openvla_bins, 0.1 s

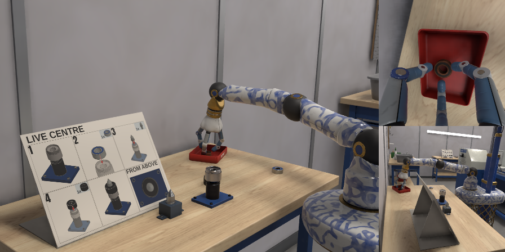R 71 92 1919, -17 90 40, 67 40 -62, 42, tips 0 -30 146, 27 14 146, -24 13 145. Base. Camera 1445, 2 -97 -24

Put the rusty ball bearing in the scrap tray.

134 123 123 127 128 127 88 128 127 128 128 128 128 127 129 128 128 128 128
